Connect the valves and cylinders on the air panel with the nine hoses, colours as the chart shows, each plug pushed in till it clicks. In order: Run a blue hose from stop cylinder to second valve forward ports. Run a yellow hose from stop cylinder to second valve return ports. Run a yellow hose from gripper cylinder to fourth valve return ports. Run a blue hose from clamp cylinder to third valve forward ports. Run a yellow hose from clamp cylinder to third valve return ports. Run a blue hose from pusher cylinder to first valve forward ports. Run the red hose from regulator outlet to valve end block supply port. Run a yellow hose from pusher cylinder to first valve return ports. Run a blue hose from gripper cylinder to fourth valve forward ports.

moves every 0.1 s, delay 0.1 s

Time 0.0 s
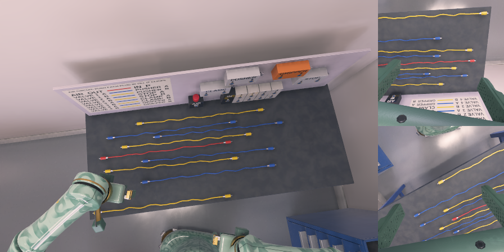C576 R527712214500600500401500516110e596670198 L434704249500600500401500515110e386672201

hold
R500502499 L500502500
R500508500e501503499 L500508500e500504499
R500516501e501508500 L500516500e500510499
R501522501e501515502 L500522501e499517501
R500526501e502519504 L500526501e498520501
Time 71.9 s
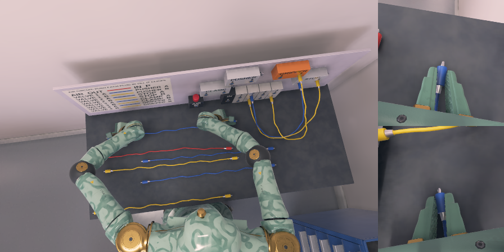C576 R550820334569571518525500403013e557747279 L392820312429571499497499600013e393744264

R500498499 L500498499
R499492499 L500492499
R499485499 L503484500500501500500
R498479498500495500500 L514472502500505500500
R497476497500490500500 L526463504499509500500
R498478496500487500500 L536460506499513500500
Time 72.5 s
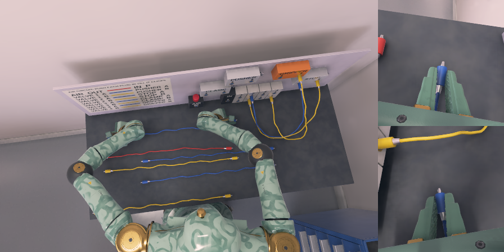C576 R549814334568571520528500404013e560743281 L395813313429571501501499600013e391741264

R499484496500485500500 L540463508500516500500
R501487497499483500500e522482501 L543465509500517501500
R503487498499482500500 L545467509500518501500
R507485500500482500500 L548471509500518500500
R511484502500482500500 L551475510499518500500
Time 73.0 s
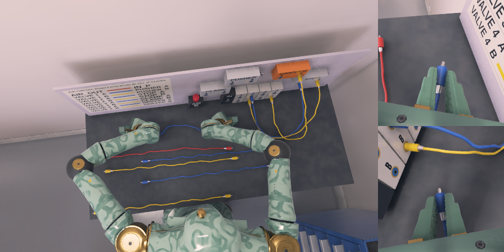C576 R549805332559571539555499417013e573732282 L417793317432570522531500595013e396731269

R517484504500483500500 L552481511499518500500
R522482507500482500500 L554485512500518500500
R524481509500482500500 L555487512501518499500
R524482511500482500500 L555488513500518499500
R523484512501482500500 L554489513500519499500
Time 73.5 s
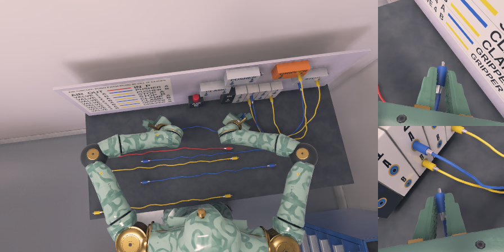C576 R558796335542571556580499441013e594726277 L446783323444570543561500579013e410727278

R522484514501482501500 L555488515500519499500e528508512
R520487513500481501500 L555487514500519500500e528510511
R520491512500481500500 L555486514501519500500
R521495510501481500500 L555485513501519499500
R521498508501481500500 L555484512501519499500
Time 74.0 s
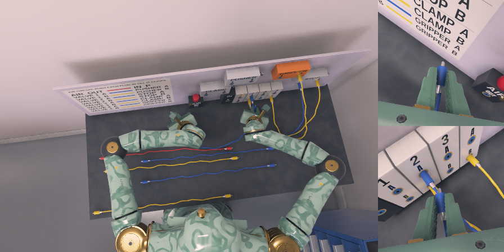C576 R570789342520571567596499472013e614724266 L477776330462571560585501553013e427729285

R521503506501481500500 L555483511501520499500
R521507506500481500500 L554484512501519499500
R517512513500484501500e509503491 L545491519501516499500
R512516520500487501500e498502502 L535498525501514499500
R505513518500492500500 L519503522501509499500
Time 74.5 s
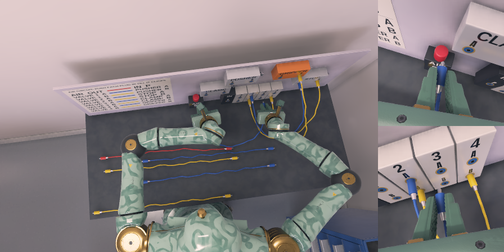C576 R581791347496571571600500506013e625726256 L506768338484571569598500522013e443732287

R500507512 L505503514
R499503505 L499502506
L498501501500500500500
hold
hold
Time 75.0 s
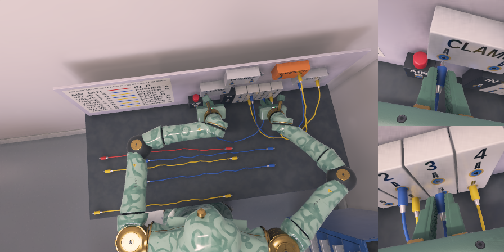C576 R583795353491571570599500513013e623727259 L511770344491570570599500514013e446735287

hold
hold
hold
L498499499
hold
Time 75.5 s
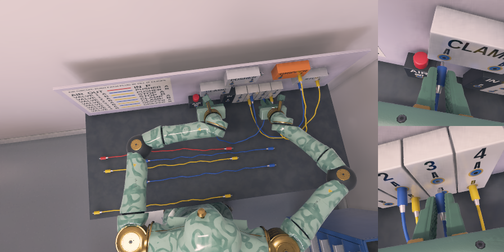C576 R583796353491571570599500513013e623727259 L511770344490571570599500514013e446735287

hold
hold
hold
hold
R499499501 L500500500
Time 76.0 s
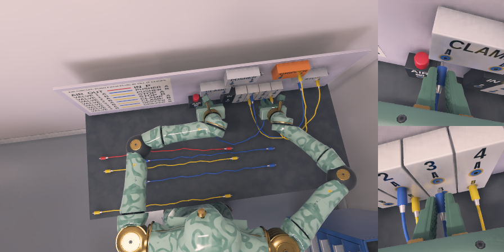C576 R583796353491571570599500513013e623727259 L510770344490571570599500514013e446735287

R499499503 L501500501500501500500
R499499504500499500500 L502499501
R499499505 L501499502
R499498505 L500499504
R499499505 L499499505
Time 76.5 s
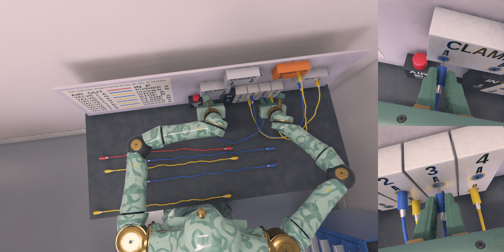C576 R582795355490571570599500514013e621727260 L511770345491571570599500513013e446735287

R499499505 L499499504
R499500506 L499499506
R498500507 L499499507
R498500508 L499499508
R498500509 L499499510
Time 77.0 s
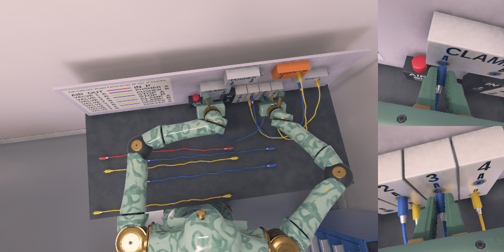C576 R582795357491571570599500513013e620726262 L510770347491571569599500513013e447735287

R498500510 L499500511
L499500511
R498500507 L499500507
R499500501 L500499502
R499500499 L500499500
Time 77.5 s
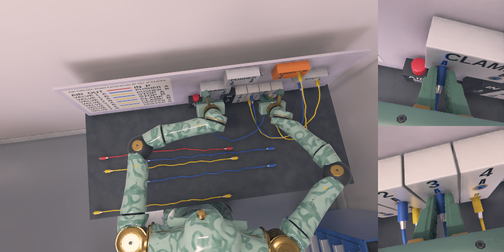C576 R582795358491571569599500513013e618726263 L510770348491572569599500513013e447735287

R499499497 L500499498
hold
hold
hold
hold
L501499497
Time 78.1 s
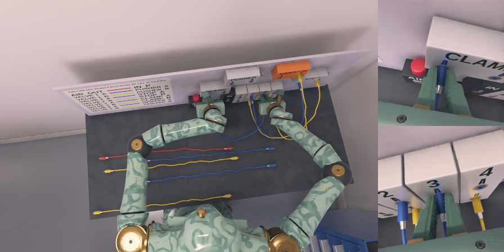C576 R582795358491571570599500513013e619727262 L510770348491571570599500513013e447735287

hold
hold
R500498499500500500500 L500499498500500500500
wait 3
R500499498500500500514 L500499498500500500514
hold
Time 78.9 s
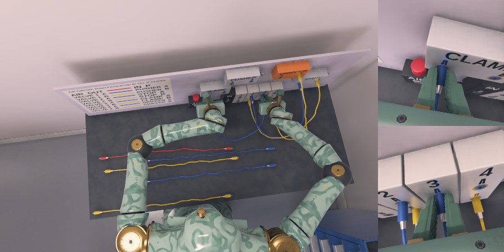C576 R582795358491571570599500513024e619727262 L510770348490570571599500513018e447735287

hold
R500499500
R500499499 L500498499
R500494493 L501493493
R501488485 L501488485499500500500
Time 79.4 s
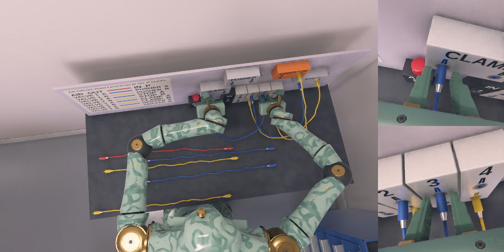C576 R582795357491571570599500513027e619726262 L510769348490570570599500513027e447735287

R499485474500504500500 L491488474499496500500
R495486468500510500503 L477493467500491500503
R489494469500514500500 L464505468500486500500
R485502472500517500500 L455517472499483500500
R484507474500518500500 L452521474499482501500
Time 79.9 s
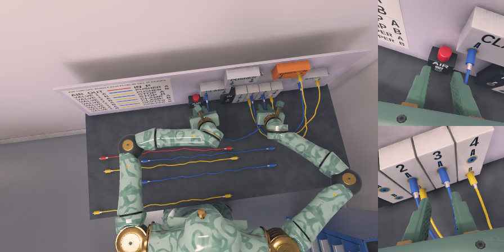C576 R579790343502571571600500497030e625724256 L499768333481570568596499528030e440731287

R484508474500518500500 L452521472499481501500
R483507472500518500500 L452520470499481501500
R483508470499519500500e477500520 L451519469499481501500
R482508470499519499500 L451518469499481501500
R482507470500518499500 L452518469499481501500
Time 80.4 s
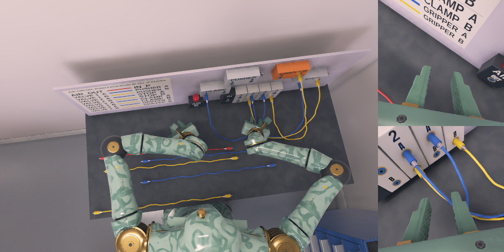C576 R570794328525571566593501464030e618726263 L473779318459571558582500558030e426726285

R482508469499518500500 L452519468499481501500
R481509470499519500500 L453519468499481500500
R480510470499519499500 L453519468499481500500
R480510470499518499500 L453519468499481501500e478500490
R480509470499518499500 L454518467500482501500e476504488
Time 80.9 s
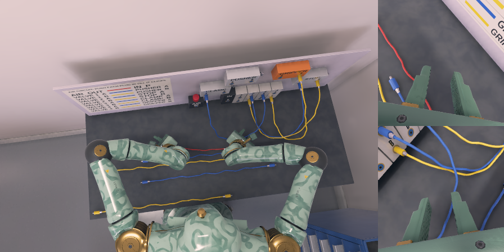C576 R559798312546571554576500435030e600727275 L448789301443571541558500582030e415720280

R480509470500519500500 L454518466500481500500
R479508470500519500500 L453517467499481500500
R478506470499519499500 L452516467499481501500
R478504469499519499500 L453514466500481501500
R479503470499519500500 L454513466500481500500e465509469
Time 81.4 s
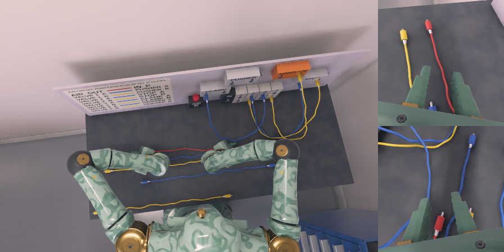C576 R548802297562570535549500413030e575723281 L422799284432571519527500596030e399723271

R480507472499518500500 L457516468500482500500e465517465
R482512476499515500500 L463520472500485500500e470523465
R488514484500510500500 L476518482500490501500e482519477
R495513492500505500500 L489514492e493511491
R500509497 L497508497500499500500
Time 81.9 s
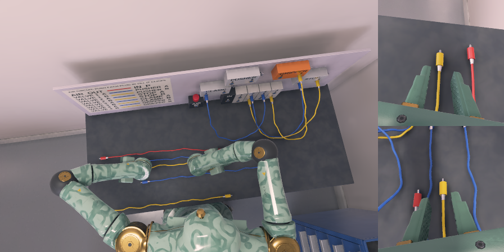C576 R539808285569570518525500403030e558724281 L403808271429571501501500600030e383732255

L500503499
hold
hold
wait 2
L500499501
L500500502
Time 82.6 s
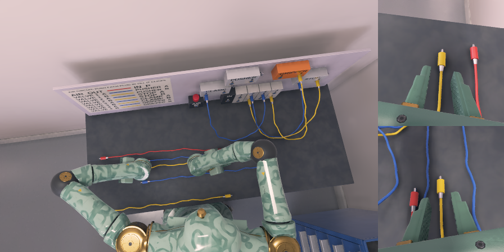C576 R539809285569570517524500403030e557726281 L403810271429571501501500600030e383733254

hold
hold
hold
R511507503500501501494 L489507499500500500496e491510486
R522515506500502501500 L477514498e486515475
R523519506500502500500 L474518498e487512476
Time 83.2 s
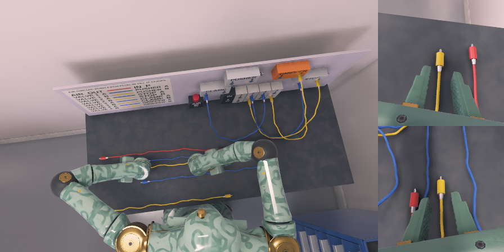C576 R541811286569571517524500403023e559727282 L401811271429571501501500600027e381735252

R520519504 L478519499500500500500
R512515502500501500500 L488515500
R504510501 L496510499
R500505500 L500505499e500505498
hold
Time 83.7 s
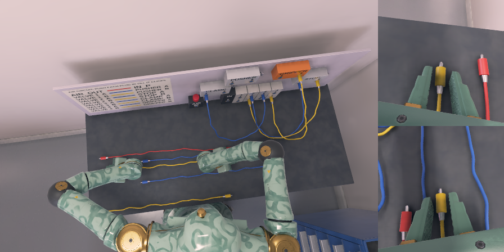C576 R549820288569571515521500402024e566734282 L392820271429571500501500600026e378740245

R500500499
hold
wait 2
R500500500500500500492 L500500500500500500490
R500500501500500500476 L500500500500500500474
hold
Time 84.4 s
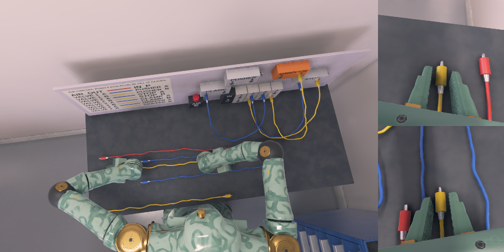C576 R549820288569571515521500402016e566734282 L392820271429571500501500600021e378740245

hold
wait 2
R500496500 L501496499
R500490500500499500500 L503489500
R499480501499497500500 L509477504500503500500
R500474502498495499500 L517468510500505500500
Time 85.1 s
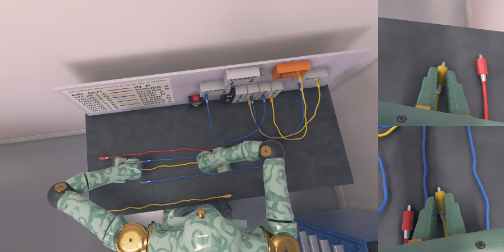C576 R549817288569571516523500403013e566733282 L393817271429571501502500600012e377739245

R502475504497491498500 L527464517500508501500
R504480507496488497500 L534465522501511501500
R505482509495486496500 L538466525501513501500
R505483509496486496500e512493499 L540468526501513501500
R506482511496485496500 L543470526501514500500
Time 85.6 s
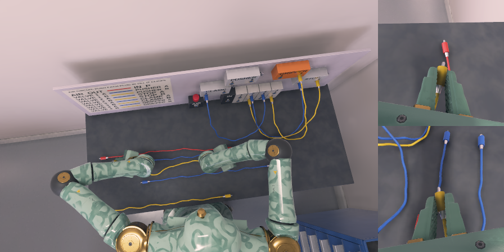C576 R551805291568569525542491410013e569723282 L410798282431570516521499598013e383732255

R507483512496485496500 L544473525501514500500
R508482514496485496500 L546477524502514499500
R509482516497485496500 L549481524502514498500
R509482519497485496500 L551485523503515497500
R510481521497485496500 L553488523503515497500
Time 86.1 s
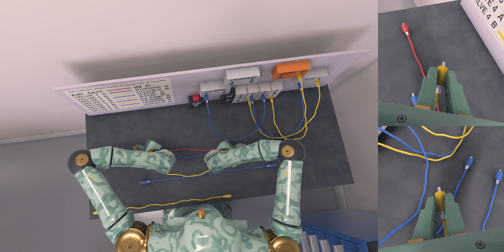C576 R555794300563567539567480428013e581719280 L439785297440570538549495587013e405721275

R510481524498485496500 L552490523503515497500e533497519
R509481529498485495500 L552490522503515496500e529501515
R508481533498485495500 L552489522503515496500e528507513
R507481536499484496500 L553488523503515496500e527511512
R508484539499483496500 L552487524503516497500e525515510
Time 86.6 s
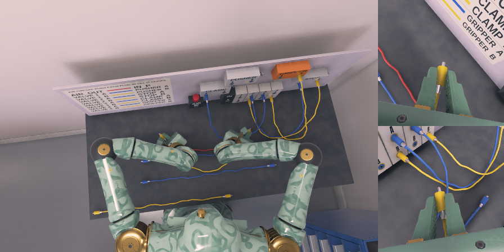C576 R560784317555564553582470451013e595721276 L468779309457571555570488570013e422722283

R509486541500483496500 L551486524503516497500e523518508
R510493538500484496500 L551487524503515497500e523522507
R512502533499484496500 L552488525503516496500
R514512527499483496500 L552489526503516496500
R517520522499483496500 L552489526503516497500
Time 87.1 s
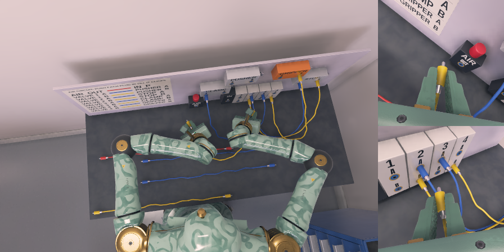C576 R566782335544562565589462476013e605728272 L494772321476571566585482549013e434730286

R520528517498484495500 L552490526503516497500
R521534513498485495500 L551491527502517496500e527522499
R521538514498485495500 L548494530502516496500e526518498
R520539516498486496500 L544497532503514496500
R516533519499490497500 L533501532503511497500
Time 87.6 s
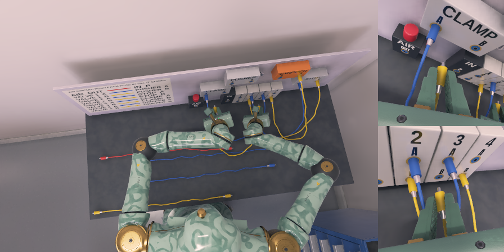C576 R578799344531562573588452503013e614736266 L522768336500570571595477523013e450741286

R511526520500493498500 L521504529502508498500
R505516515500496499500 L509505520501505499500
R502508508 L502504511
R500503503 L498502505
hold
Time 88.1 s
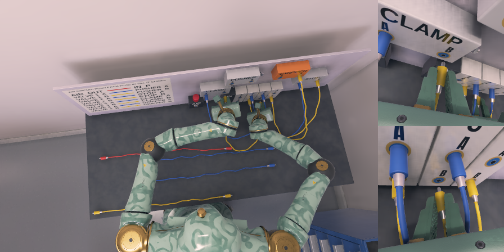C576 R583809353526561575586450511012e613741266 L531770347509569572596475513013e458741286

L499500501
hold
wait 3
L499500499
hold
L499499499
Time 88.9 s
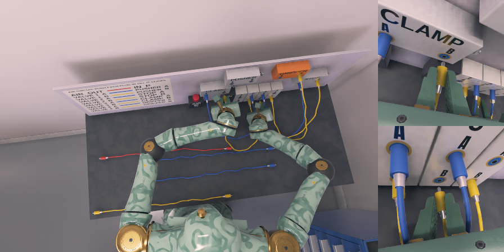C576 R583809353526561575586450511013e613741266 L531770347509569572596475513013e458742286

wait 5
R500498501 L500499500
R501498503 L500499501
R501497504 L500498503
R500497505 L500498504
R499498505500499500500 L499499504
